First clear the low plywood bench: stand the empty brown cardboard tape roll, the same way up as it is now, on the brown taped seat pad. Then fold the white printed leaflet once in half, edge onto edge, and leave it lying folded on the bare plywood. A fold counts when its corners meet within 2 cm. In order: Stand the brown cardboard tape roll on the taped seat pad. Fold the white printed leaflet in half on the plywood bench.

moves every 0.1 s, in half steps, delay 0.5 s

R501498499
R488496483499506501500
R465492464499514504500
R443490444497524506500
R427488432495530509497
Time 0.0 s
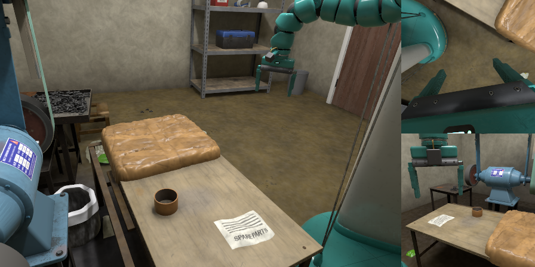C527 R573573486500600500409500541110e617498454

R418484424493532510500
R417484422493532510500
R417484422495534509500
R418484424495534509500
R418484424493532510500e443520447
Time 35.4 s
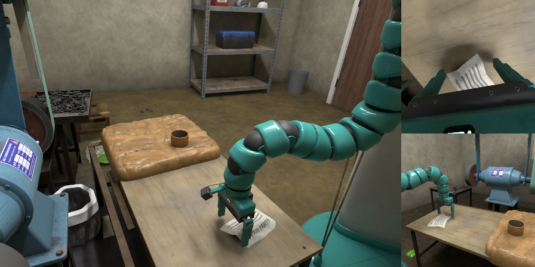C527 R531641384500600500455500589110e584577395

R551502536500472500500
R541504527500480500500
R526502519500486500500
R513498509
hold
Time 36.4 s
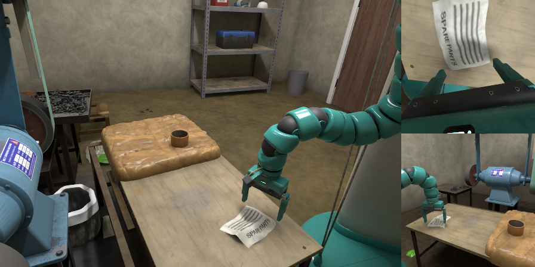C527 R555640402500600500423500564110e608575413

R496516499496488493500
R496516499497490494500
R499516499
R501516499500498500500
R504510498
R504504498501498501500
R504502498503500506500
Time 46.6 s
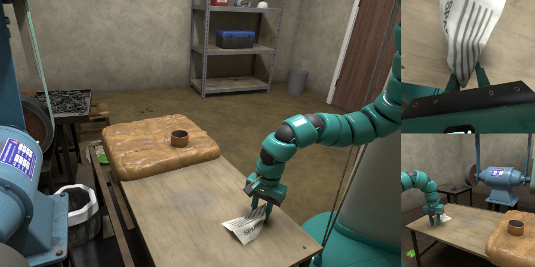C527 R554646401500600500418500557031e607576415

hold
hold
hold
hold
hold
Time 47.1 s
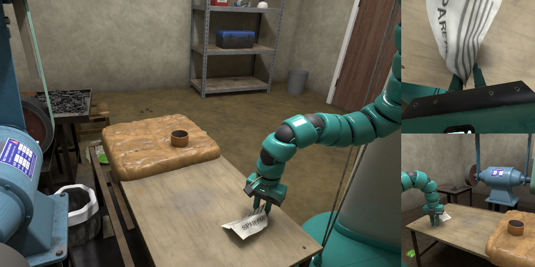C527 R555646401500600500418500557021e607576415

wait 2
R500498500500500500525
R500498500500500500540
R501496499500500500540
R503496500500500500540
R500496500499500501540
R500496500499500501540
R500492497501500501540
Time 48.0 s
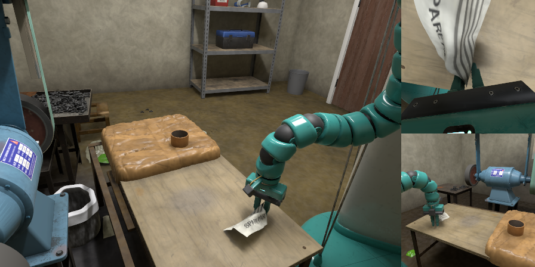C527 R554646401501600500418500557015e607576415

R497490494501500501540
R494482492500500500500
R494472492
R494472492
R497478494
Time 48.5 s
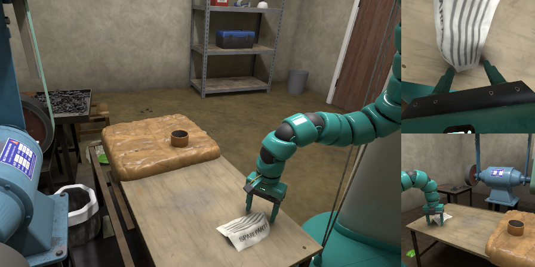C527 R554645401500600500418500557080e608576415

R497486497
hold
hold
hold
hold
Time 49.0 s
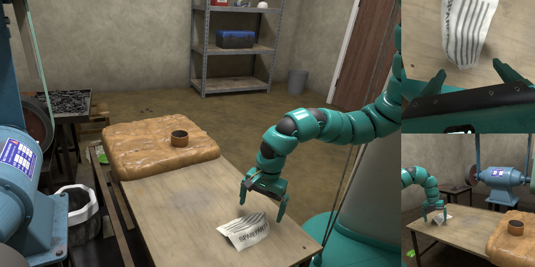C527 R553639399500600500418500557110e606574414

hold
R499498499
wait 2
R501500499
hold
R500498497500502500500
R493500490499508499500
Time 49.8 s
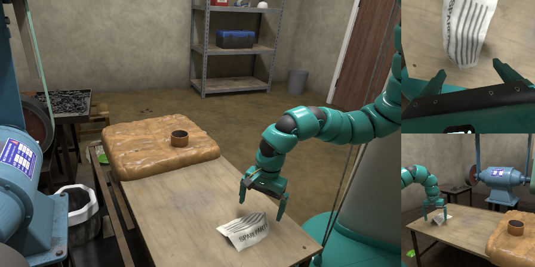C527 R552638399500600500418500557110e605574413

R485502484496514496500
R481504477494520495500
R479504472494524495496
R481506474496524493500
R479506472494524495494
R476506475494522495500
R478508477494520495500
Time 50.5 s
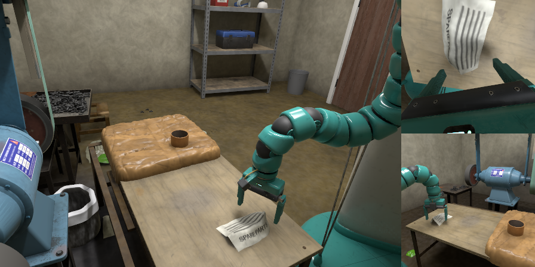C527 R550639396502600498422503563110e603575411

R487516485497514497500
R493520490
R497512494
hold
hold
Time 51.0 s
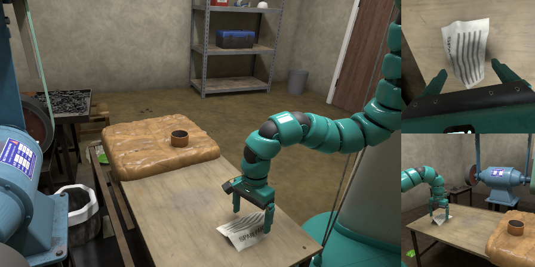C527 R544641389506599492438510578104e594576405

hold
hold
R500498500500500500482
R500498500500500500466
R500496500
R500496500500500500460
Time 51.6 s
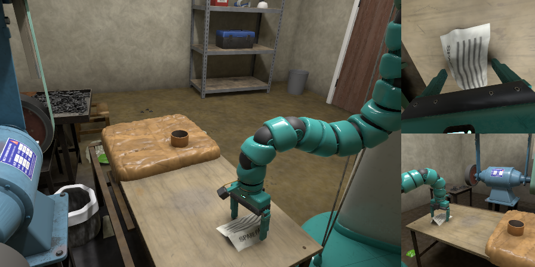C527 R542644388507599491441511580104e592578403

R500496500500500500464
R500496500500500500490
R500496500500500500490
R501496499500500500490
R503496500500500500490
R501498501500500500490
R500498500500500500490
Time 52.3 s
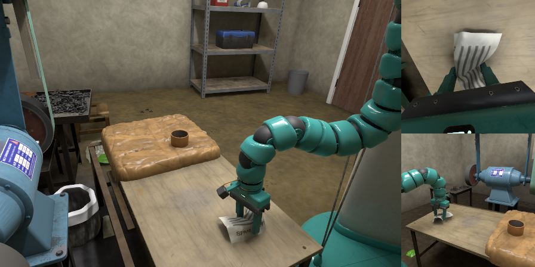C527 R542643388507599491441511580053e592577403

R500498500500500500490
R501498499500500500490
hold
R500500500499500501497
hold
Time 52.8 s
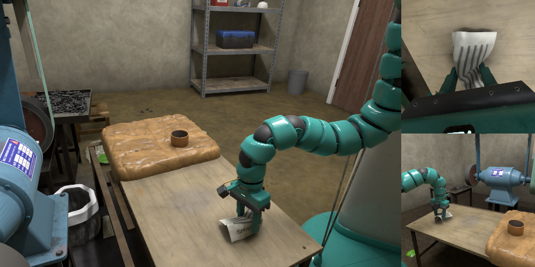C527 R542643388507599491441512580048e592577403

R501498501500500500500
hold
hold
R501500499
R501500499500500500519
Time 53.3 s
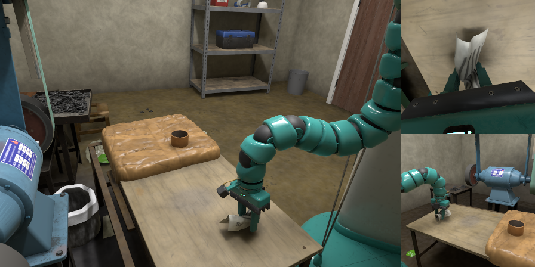C527 R542643388507599490441512580035e592577403

hold
R500500500500500500539
R500502500
R500502500500500500540
R500502500500500500540
R500500500501500501533
R501496499504500504500
R501492499507500507500
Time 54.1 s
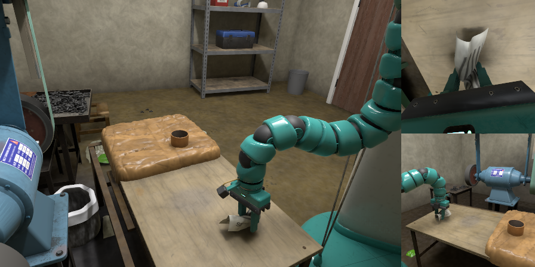C527 R542643388507599491442512580035e592577403

R501486501512500511500
R501482501513500509500
R503488500509500505500
hold
hold
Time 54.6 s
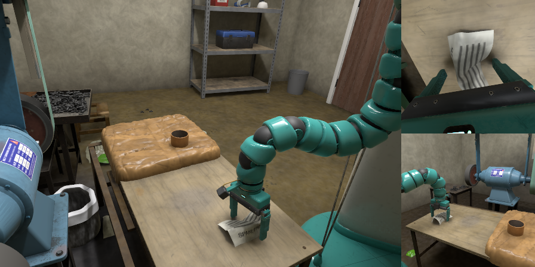C527 R542644387506599492441510580106e592577402

hold
hold
hold
hold
R503500500
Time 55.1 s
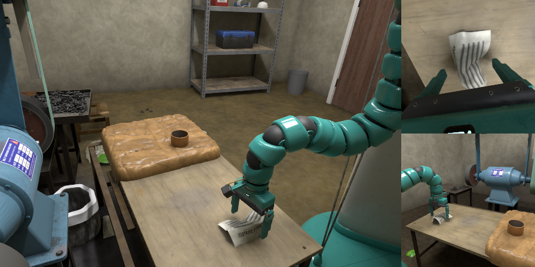C527 R542641387500600500441500581106e595577401

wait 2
R501498501501500501500
hold
R496500499500504500497
R486500495497510497500
R478498491494516497500
R476498491494520497500
R476500491494520497497
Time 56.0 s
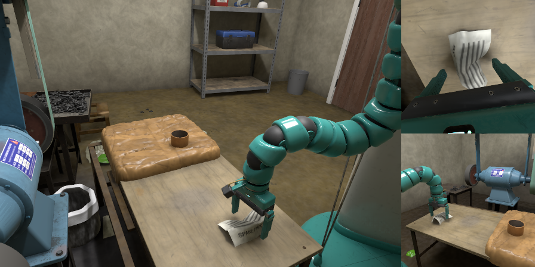C527 R542641388500600500441500581106e596577401

R474502492494518497500
R480508492494514497500
R488518495496508499500
R494518497
R499508499497500500500
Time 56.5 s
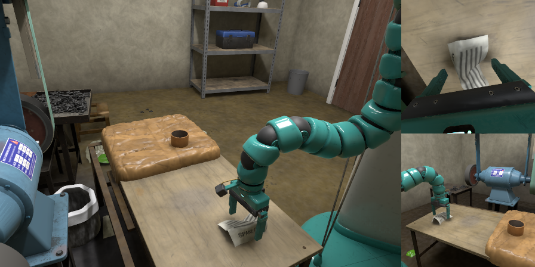C527 R539641386502600497450504586103e591577399

R500498500499500501497
hold
hold
hold
hold
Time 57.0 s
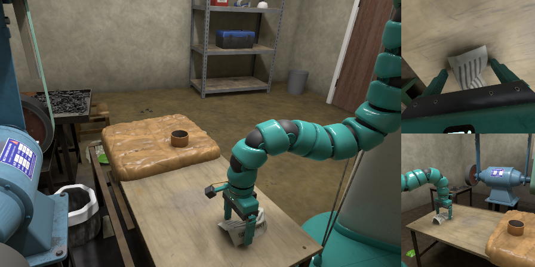C527 R534645384504600493459508591100e586578397

hold
R501498499500500500483
R501498499500500500465
R501498499
R501496499500500500490
R501496499500500500490
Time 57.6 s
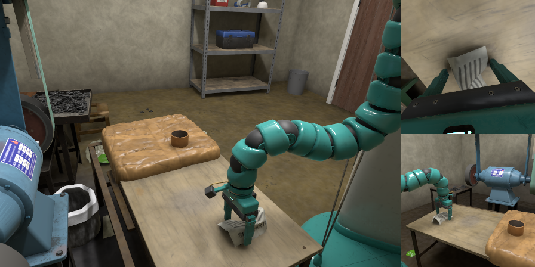C527 R534645384503600492459509591097e586578397

R501498499500500500490
R501498499500500500490
R501496499500500500490
R501496499500500500490
R501498499500500500490
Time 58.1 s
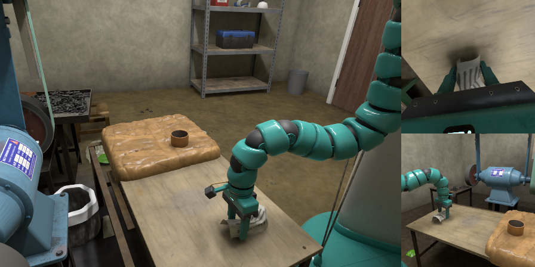C527 R534644384503600492459509591052e586577397

R501500501500500500490
R501500501500500500490
R500498500500500500493
hold
hold
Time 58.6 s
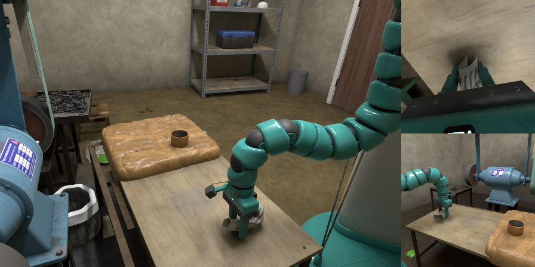C527 R534644384504600492459509591042e586577397

hold
hold
hold
R503500500500500500490
R503500500500500500490
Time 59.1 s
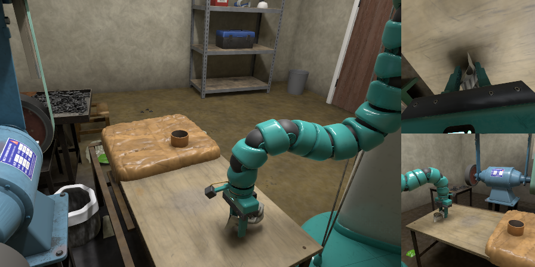C527 R534644384504600492459509591033e586577397

R500498500500500500491
R500498500500500500491
R500498500500500500494
R500498500500500500495
hold
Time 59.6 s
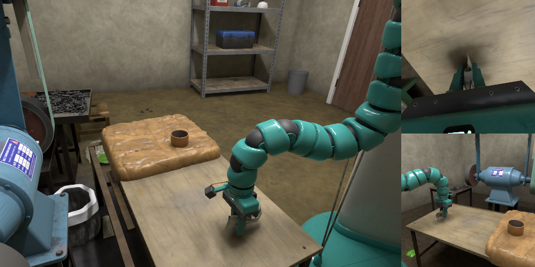C527 R534644384504600492459509591018e586577397

hold
hold
hold
hold
hold
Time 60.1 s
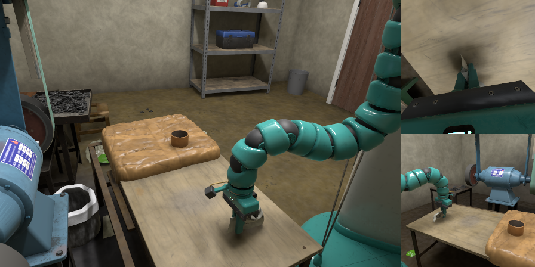C527 R534644384504600492459509591004e586577397

R503500500503500503514
R503502500504500504534
R503504500506500503500
R501504501506500503540
R500502500509500503531
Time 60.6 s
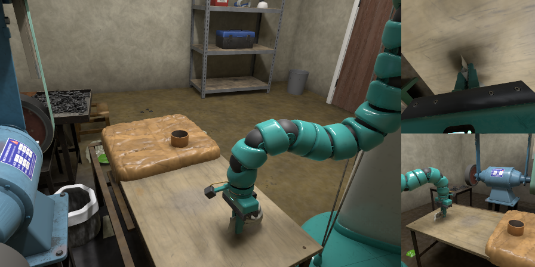C527 R534644384504600492459509591004e586577397

R500502500509500503532
R501498499506500503500
R503494500501500501505
R503484497
R503474497
